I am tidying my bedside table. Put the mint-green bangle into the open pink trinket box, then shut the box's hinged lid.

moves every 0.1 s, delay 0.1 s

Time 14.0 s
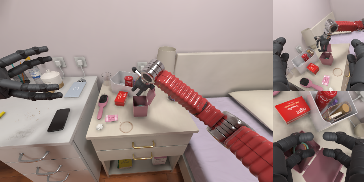C536 R504595388483576563568463563017t518483631i518516631m482516630r482484631e575584307 L437538322582507556550539422126t518574647i518426647m482426647r482574647e377602246

R529471501496514507500t500499500i500501500m500501500r500499500e516482505
R531481500496512507500t500496500i500504500m500504500r500496500e519487501
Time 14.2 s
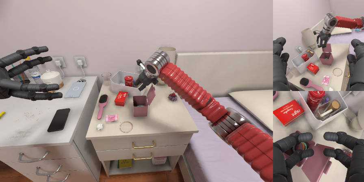C536 R510588388486577562576469556020t518482631i518518631m482518630r482482631e577580308 L437538322582507556550539422126t518574647i518426647m482426647r482574647e377602246

R529488500497511506500t500499500i500501500m500501500r500499500
R523495500498508504500t500496500i500504500m500504500r500496500
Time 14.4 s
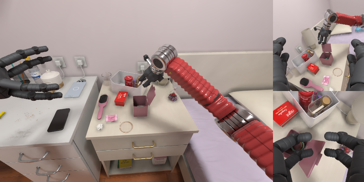C536 R517584388487578561583475550023t518480631i518519631m482519631r482481631e581577309 L437538322582507556550539422126t518574647i518426647m482426647r482574647e377602246

R516497500498505502500t500494500i500506500m500506500r500494500
R508498499499503501500t500495500
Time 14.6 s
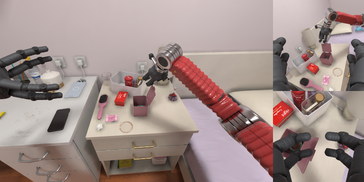C536 R521584389488579560586478546026t518478631i518521631m482521631r482479631e584577308 L437538322582507556550539422126t518574647i518426647m482426647r482574647e377602246

hold
hold
